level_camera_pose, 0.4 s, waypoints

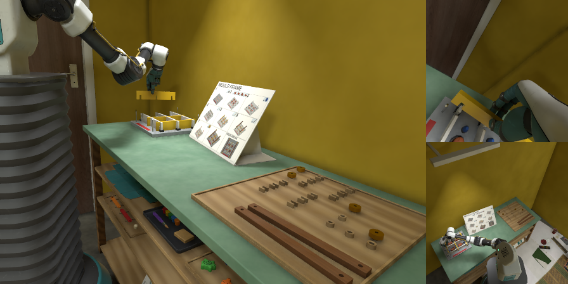R -325 162 1532, 0 100 -1, -49 1 87, 2, tips 14 38 124, 22 55 125, 5 55 126, -10 43 56, -20 38 55. Base. Camera 1126, 1 27 96, 100 -5 0
R419540633500600499451501587002t500500500i500500500m500500500r500500500l500500500 B500500500

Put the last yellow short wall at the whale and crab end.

R421553638500600500445500584000t502524490i498488495m500487494r499499500l501500500
